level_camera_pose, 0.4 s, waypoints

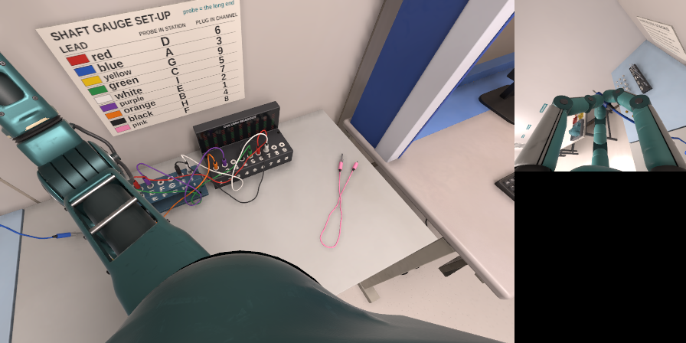R -571 84 155, -78 24 -58, 11 96 24, 3, tips 0 -3 146, 12 7 151, -12 7 151. Base. Camera 1557, 0 83 56, 100 0 0
R357521289422524442511596524003t500500500i500500500m500500500 B500500500

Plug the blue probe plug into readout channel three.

R359501284422517440504597522000t500501500i484492491m515492491
